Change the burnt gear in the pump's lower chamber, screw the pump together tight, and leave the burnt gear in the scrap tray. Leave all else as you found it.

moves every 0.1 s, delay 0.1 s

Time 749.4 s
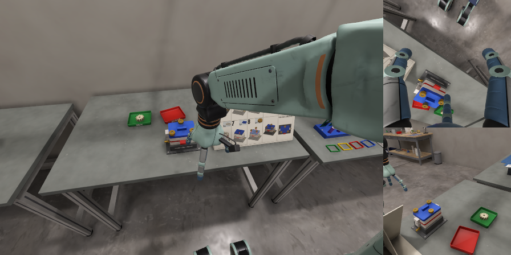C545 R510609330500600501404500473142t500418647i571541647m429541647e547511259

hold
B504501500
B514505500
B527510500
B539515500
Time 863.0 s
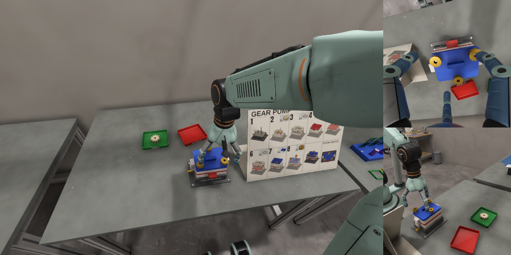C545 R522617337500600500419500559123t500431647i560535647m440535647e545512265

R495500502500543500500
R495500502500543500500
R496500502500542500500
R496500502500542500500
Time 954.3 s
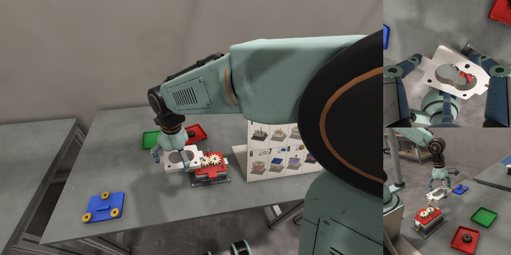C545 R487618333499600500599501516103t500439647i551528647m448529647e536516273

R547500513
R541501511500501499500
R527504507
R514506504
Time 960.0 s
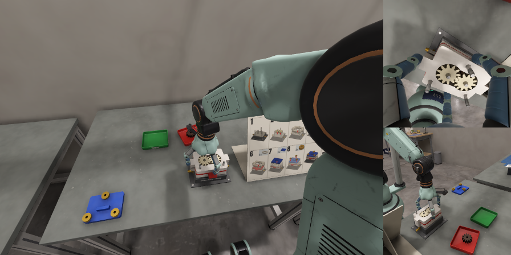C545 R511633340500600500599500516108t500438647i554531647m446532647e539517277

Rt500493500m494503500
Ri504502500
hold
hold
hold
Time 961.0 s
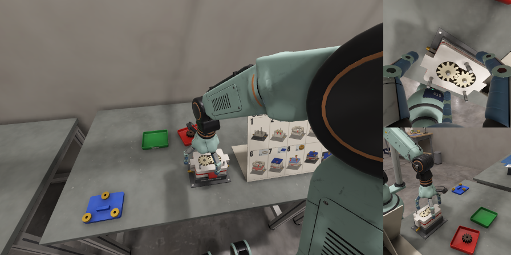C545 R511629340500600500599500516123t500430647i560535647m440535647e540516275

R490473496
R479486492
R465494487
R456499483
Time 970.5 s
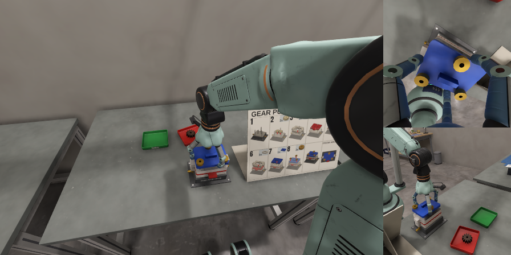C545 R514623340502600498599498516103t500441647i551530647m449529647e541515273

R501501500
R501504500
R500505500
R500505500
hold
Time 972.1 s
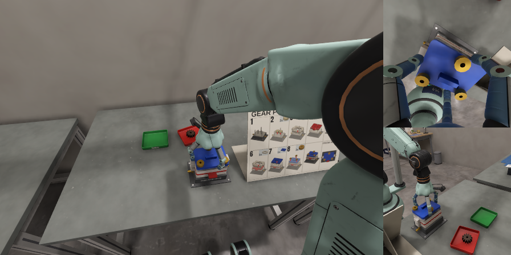C545 R515625340502600499599498516103t500441647i552530647m449530647e541515273

R499499502i482495500m517495500
R498499501
R498499499i482494499
R499499498m519495499
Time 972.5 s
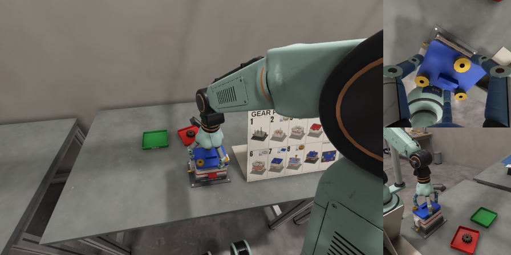C545 R514625341502600498599498516103t500441647i551530647m448530647e541516274

R501499498m519494499
R502500499t500505500
R502500501i483495500m518495499
R501500502
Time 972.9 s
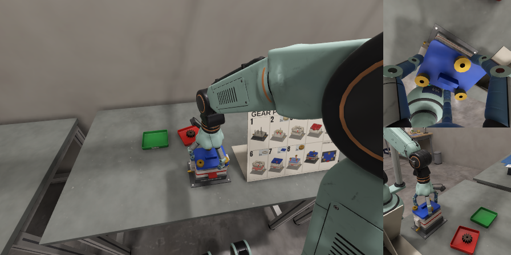C545 R515625340502600499599498516103t500441647i551530647m449530647e541515273

R500500501i482494499
R499501499
hold
Ri483495500
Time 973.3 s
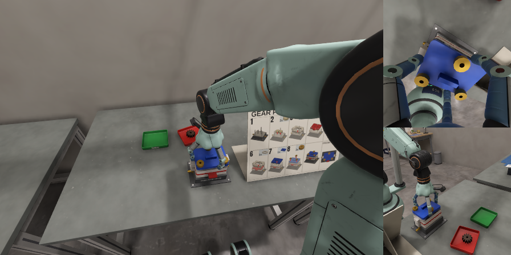C545 R514626340502600498599498516103t500441647i551530647m449530647e541516274

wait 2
Ri482494499
Rm518495499
hold
Ri482495500
hold
R500501500
R500502500
hold
Rt500505500
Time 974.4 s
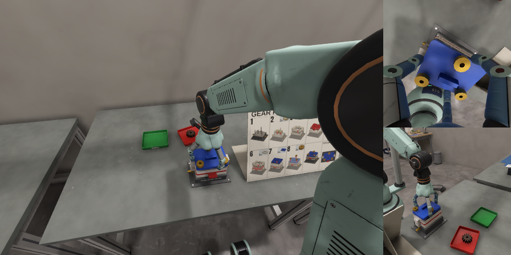C545 R514626340502600498599498516103t500441647i552530647m449530647e541516274

hold
hold
R500501500
R500504499
R500505499
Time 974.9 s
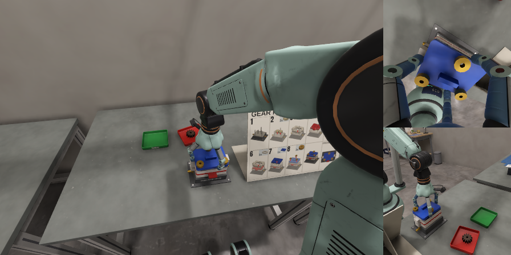C545 R514627340502600498599498516103t500441647i552530647m449530647e541516275

R500504500
R500502500
Rm518496499
hold
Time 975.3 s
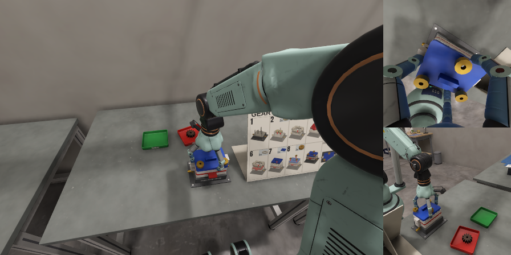C545 R514628340502600499599498516103t500441647i552530647m449530647e540516275

hold
R500501500t500502500i491497500m509498500
Rt500499500i500500501m500499500
Rt500498500i502501500m498501500
Rt500496500i503502500m497502500
Rt500490500i508505500m492505500
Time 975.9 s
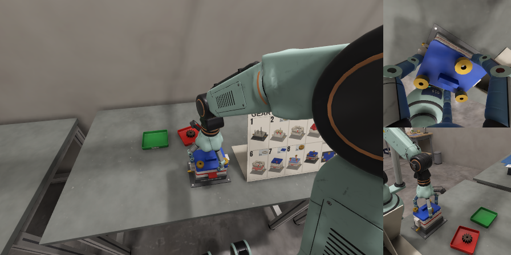C545 R514629340502600499599498516106t500440647i553531647m447530647e540516275

Ri508505500
Rt500494500i504502500
Rt500499500m498501500
hold
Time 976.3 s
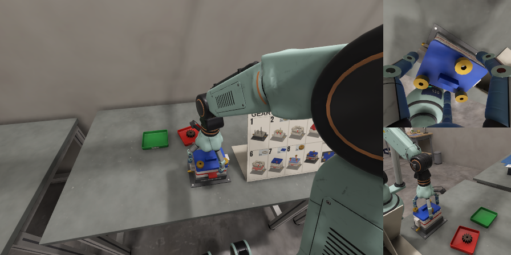C545 R514629340502600498599498516123t500430647i561535647m440535647e540516275

hold
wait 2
R500493500t500513500i491495500m510494500
R500485500500499500500
R501480500500496500500i491495500m509494500
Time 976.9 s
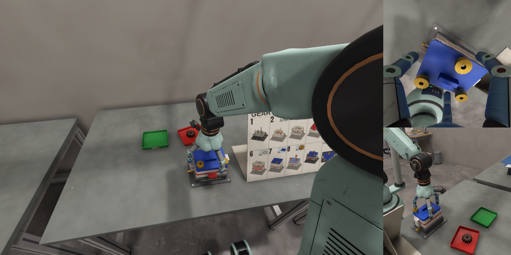C545 R514628340502600498599498516119t500433647i558534647m441534647e541516275

R501480499500490500500t500504500i491495500m509494500
R502486499500475501500t500502500i491495500m510494500
R504495499499462501500t500503500i491495500m510494500
R506499498499456501500t500506500i491494500m510494500
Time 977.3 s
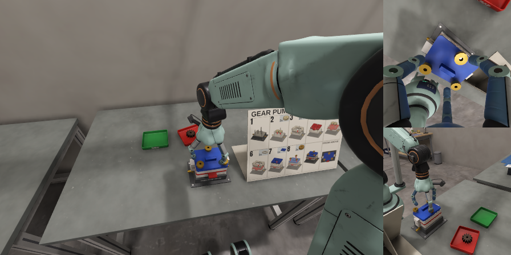C545 R515620340502600499594499535093t500444647i546527647m454526647e542514271

R506500498499454501500t500508500i490494500m510494500
R505500498499455501500t500508500i490494500m511494500
R505500498499454501500t500511500i489494500m511494500
R505500498499454501500t500512500i489494500m511494500
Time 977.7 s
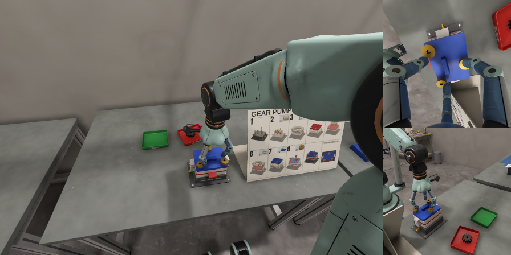C545 R517619339501600499550500587070t500452647i535520647m466520647e543514269

R505500498500455501500t500512500i490494500m505497500
R505500498500455501500t500513500i494497500m505497500
R505500498499454501500t500504499i497498499m503499499
R505500499499455501500t500504498i493496497m509495497
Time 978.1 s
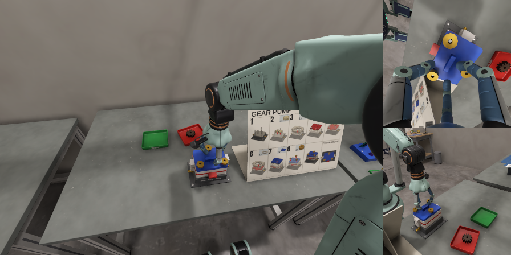C545 R520619338501600499482501598044t500467647i524514647m475515647e544513268

R505500499500455501500t500505500i499499500m502499500
R505500498500454501500t500505500i496498499m503498499
R505500497500455500500t500507498i493496497m506496497
R505500498500455500500t500502500i501501500m498501500
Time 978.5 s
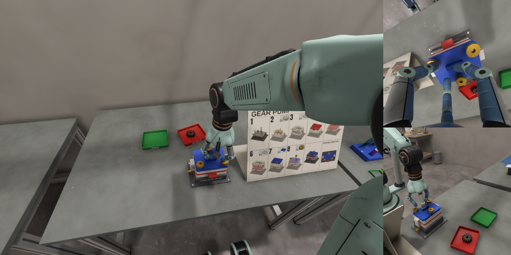C545 R522619337500600499422501563034t500473646i521512646m480512646e544513267

R505500498500454501500m497502502
R505500498500454501500i505503502
R505500498500454500500m498501501
R505500498500454500500
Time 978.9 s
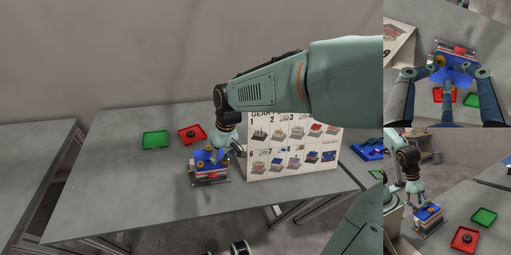C545 R524620336500600499400500498033t500475646i521512646m479512646e545513265

R505500498500455500500
R505500498500455500500
R505500498500455500500
R506500498500454501500
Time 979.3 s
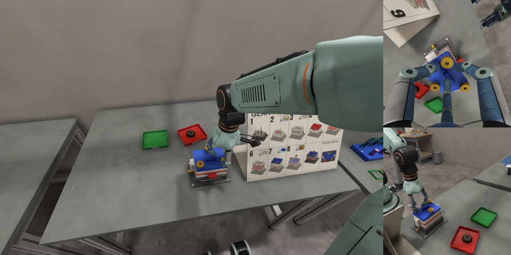C545 R527619336501600500425500434034t500475646i521513646m478513646e546512264

R506500498500455501500
R505502498500459500500
R503505499500467500500
R502509499500480500500
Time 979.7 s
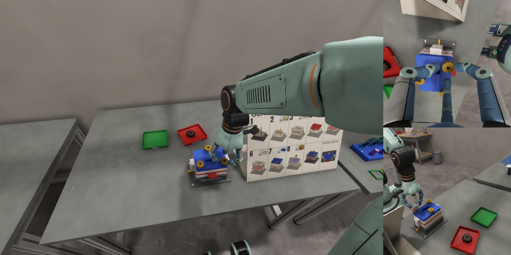C545 R529620335500600500482500402034t500475646i521513646m478513646e546512263

R501511499
R500507500
hold
hold
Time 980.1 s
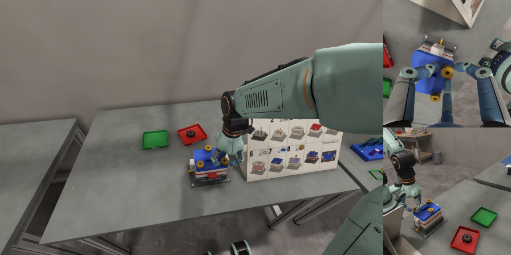C545 R529624335500600500500500400034t500475646i521513646m478513646e546512264

hold
Rt500504500i497498500m504498500
R500500500500501500500
R500500500500502500500t500504500i496498500m504498500
R500500500500503500500t500504500i496498500m504498500
R500500500500504500500t500504500i496498500m504498500
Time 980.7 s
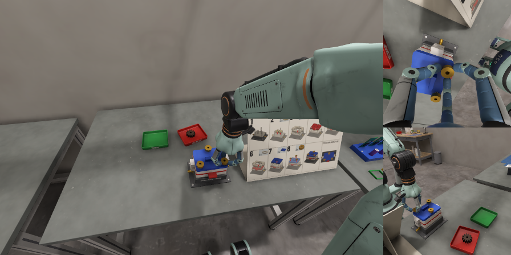C545 R529624335500600500498500400027t500479646i519511646m481511647e546512264

R500500500500507500500t500504500i501500500m500499500
R500501500500515500500t500502499i496498498m504497498
R500501500500526500500t500509495i487493493m513492493
R500500500500540500500t500515492i479489488m520488488
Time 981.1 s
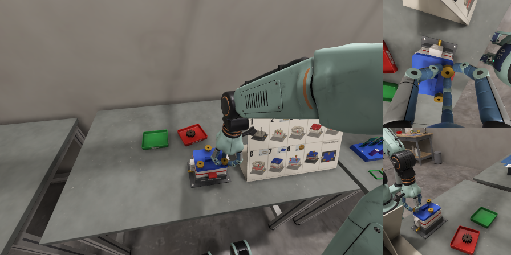C545 R529624335500600500485500401024t500481647i519510647m483511647e546512264

R500500500500552499500t500512494i483491491m516490491
R500500500500556499500t500513494i482490490m517489490
R500500500500557500500t500515493i480489489m519488489
R500500500500558500500t500517492i478488487m521486487
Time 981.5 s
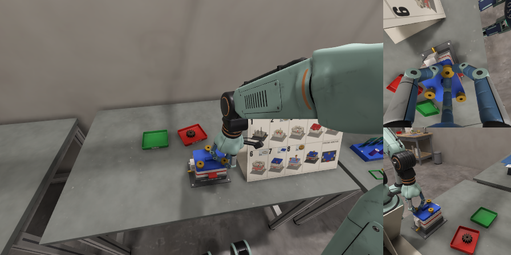C545 R529624335501600500423500436021t500482646i517509646m484510646e546512265

R500500500500557500500
R500499500500557500500
R500499499500557500500t500517491m520487487
R500500500500557500500
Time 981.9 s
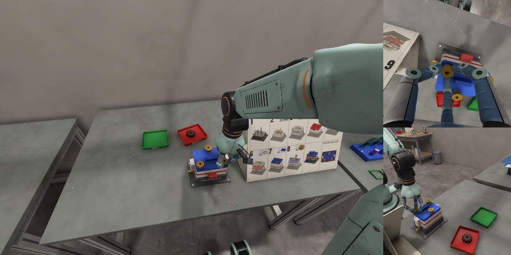C545 R529624335500600500402500519021t500482646i517509646m485509646e546512265

R500500500500558500500
R500499500500558500500
R499500500500557500500
R499500500500558500500
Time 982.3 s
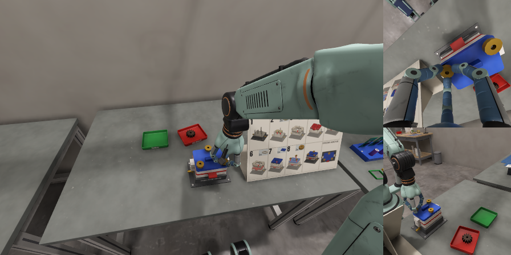C545 R529624335500600500452500588021t500482646i516509646m485509646e546512264

R499499500500558500500
R500500500500557500500
R500500500500558500500
R499499500500558500500
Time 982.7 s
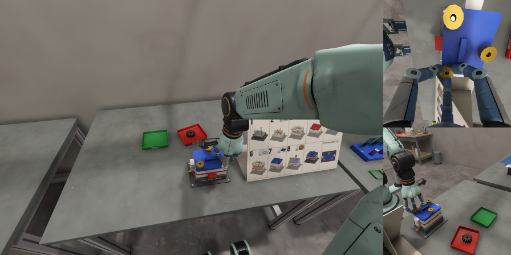C545 R529624334500600500538500593020t500482646i516509646m485509646e546512264

R499500500500558500500
R499500500500558499500
R499499501500557499500
R500500501500558500500i480488488m520485487
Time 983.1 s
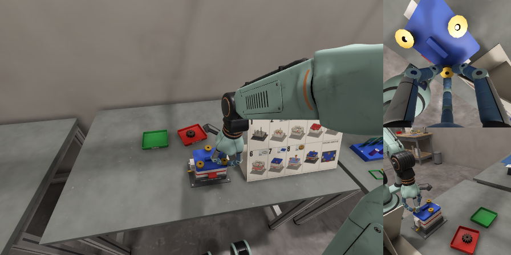C545 R529624334500600500595500530020t500482646i516510646m484510646e545512264

R500500501500558500500
R500499501500558499500
R500500500500553499500
R500500500501533500500
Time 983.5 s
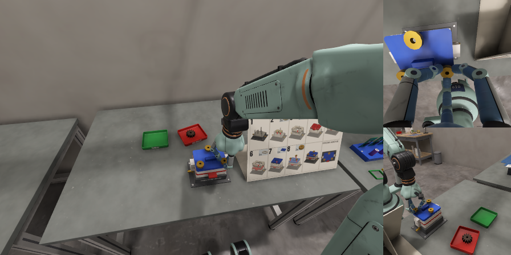C545 R529624334500600500584500445021t500482646i515510646m484509646e545512265

R500499501501512500500
R500500501500502500500
hold
Rt500513494i485490492m517489491
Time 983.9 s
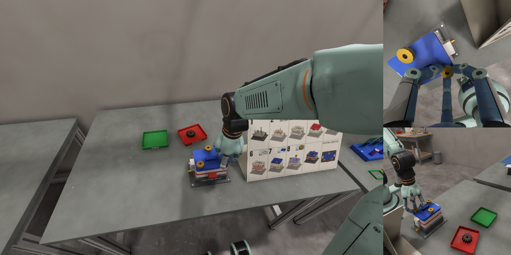C545 R529624334500600500564500423021t500482646i515510646m484509646e546512265

R500499500500498500500t500504498i495496497m506496497
R500499500500496500500t500499500i501500500m499500500
R500498501500492500500t500497500i503501500m497502500
R500496501500485500500t500496500i504502500m497502500
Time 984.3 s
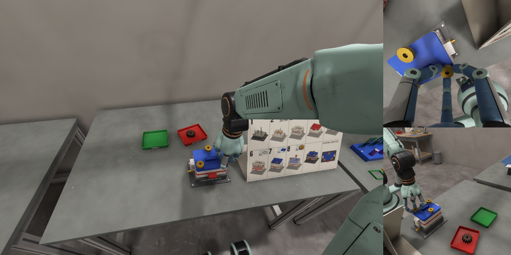C545 R529624334500600500566500425023t500481646i516511646m483509647e546512264

R500493500500468500500
R500492499500451500500m498501500
R500495500500445500500t500498500m498501500
R500499500500444500500i501500501
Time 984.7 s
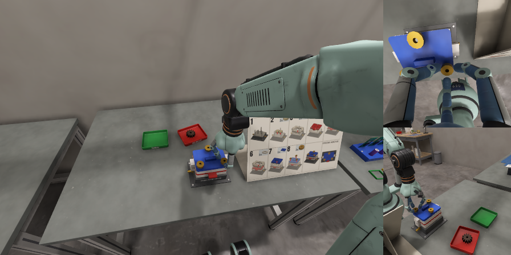C545 R529621334500600500593500464030t500477646i520512646m480511647e546512263

R500500500500442501500t500498501i501500501m499501500
R500500500500443501500
R500500500500443500500i501500500
R500500500500441500500
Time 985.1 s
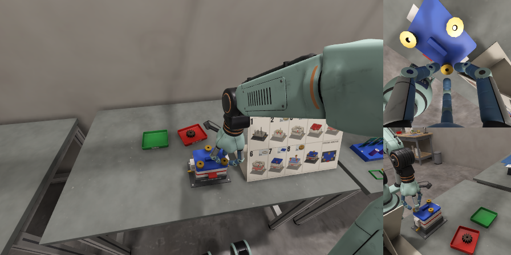C545 R529621334500600501588500547034t500475647i521513647m478512647e546512263

R500500500500441500500
R500500500500443500500
R500500500499443500500
R500500501499442501500
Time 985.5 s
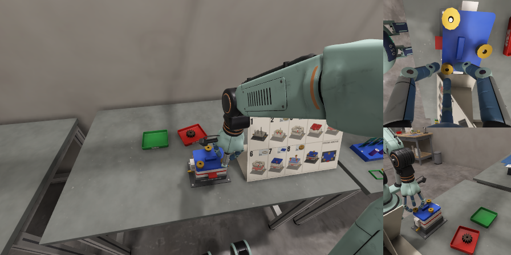C545 R529621334500600501519499598034t500475647i522513647m478513647e546512262

R500500501500443501500
R500500500500442500500
R500500499500442500500
R500500500500442500500
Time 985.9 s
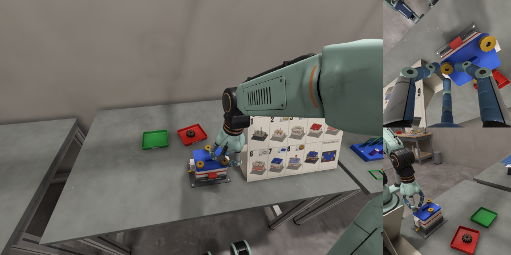C545 R529621335500600500437500578035t500475647i522513647m478513647e546512263

R500500500500443500500
R500500500500443500500
R500500500500442500500
R500500500500442501500
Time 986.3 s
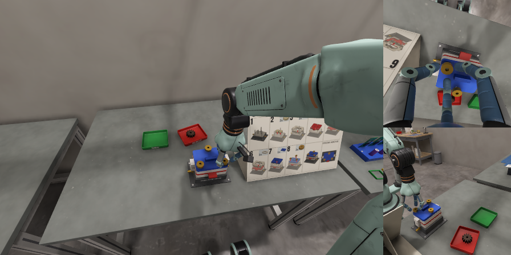C545 R529621334500600500400500500035t500475647i522513647m478513647e546512263

R500502500500444501500
R500505500500444500500
R500507500500452500500
R500507500500466500500
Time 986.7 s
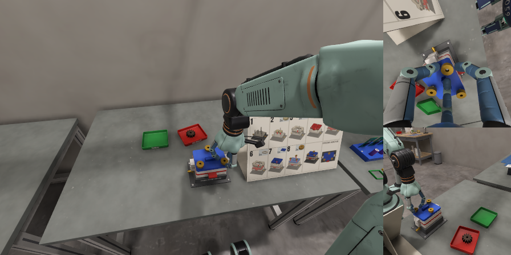C545 R529622334500600500436500423035t500475647i522513647m478513647e546512264

R500505500500481500500
hold
hold
hold
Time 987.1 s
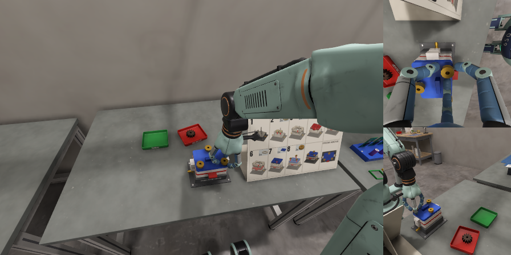C545 R529624335500600500464500407035t500475647i522513647m478513647e545512265

Rt500506500i495497500m505497500
R500499500500501500500
R500499500500502500500t500506500
R500500500500503500500t500506500i495497500m505497500
R500500499500504500500t500501500i499500500m505497500
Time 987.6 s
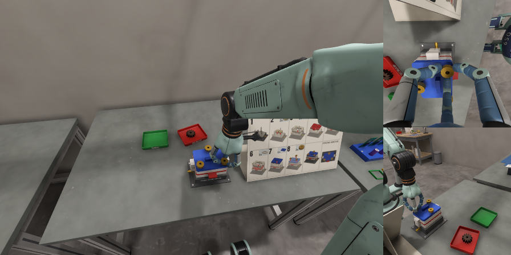C545 R529624335500600500462500407025t500480647i518510647m482510647e545512265

R500500499500507500500t500505498i495497498m504498498
R500501499500515500500t500512494i486492493m512493493
R500501500500525500500t500516492i482490490m516491490
R500500500500538500500t500517491i480490488m518490489
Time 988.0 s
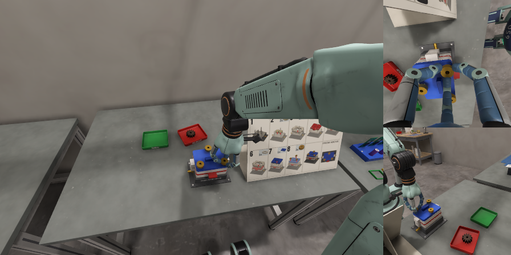C545 R529624334500600500450500413022t500481647i517509647m484509647e546512265

R500500499500548499500t500518491i479489487m519489488
R500500499500553499500t500518491i478488487m520488488
R500499499500554500500t500519491i477487486m522488487
R500499499500553500500t500519490i478487486
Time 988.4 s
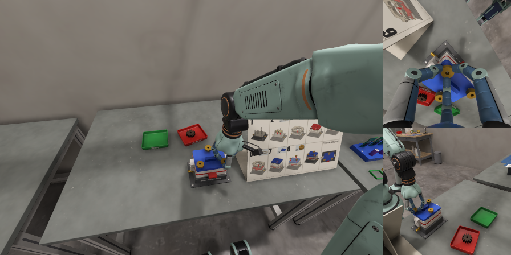C545 R529624334500600500406500465020t500482647i516510646m484508646e545512265

R500500500500553500500m522489486
R499499500500553500500
R499499500500554500500
R499500500500554500500
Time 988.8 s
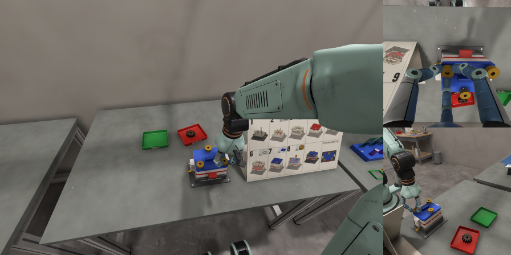C545 R529624334500600500410500544020t500482646i516510646m484508646e545512265

R499499500500553500500
R499499500500553500500i478486486m522490487
R499500500500553500500
R499499500500553499500
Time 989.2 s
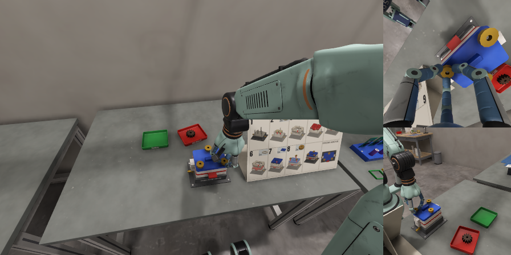C545 R529624334500600500471500596020t500482646i516510646m484508646e545512264

R499499501500555499500
R499500501500555500500
R499499501501554500500
R500499501501554500500
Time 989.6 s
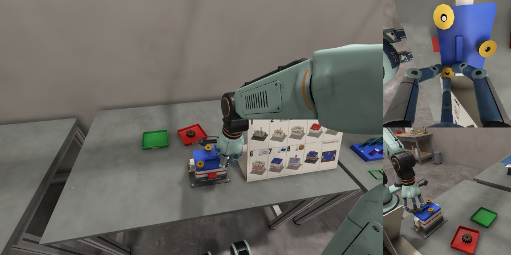C545 R529624334500600500550500587020t500482646i516509646m484508646e545512265

R500500501500553500500
R500499501500553500500
R500499501500553499500
R500500501500553499500
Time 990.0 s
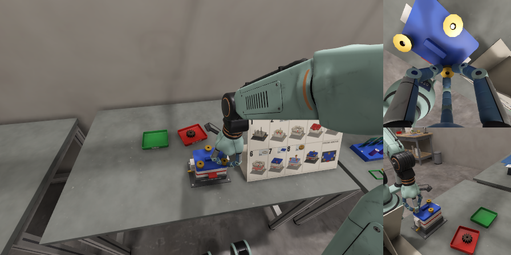C545 R529624334500600500598500522020t500482646i516509646m484508646e546512264

R500500501500554500500
R500499501500554500500
R501499500500549499500
R501500500500530499500i478485486m523490487
